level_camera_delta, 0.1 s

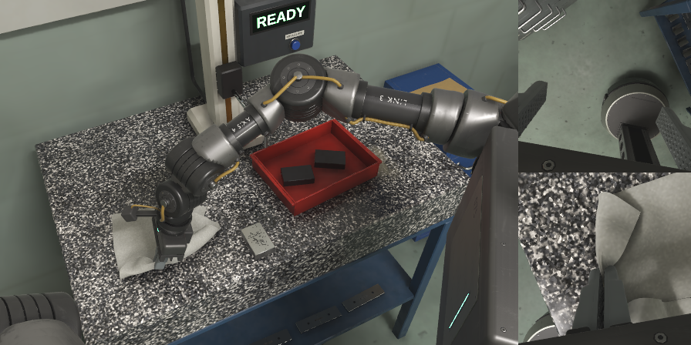R -224 892 599, -33 94 -10, -28 0 96, 2. L -249 673 171, 0 100 0, 32 0 95, 110. Camera 940, -1 72 69, 100 1 0

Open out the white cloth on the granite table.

R502518492500500500498 L500500500
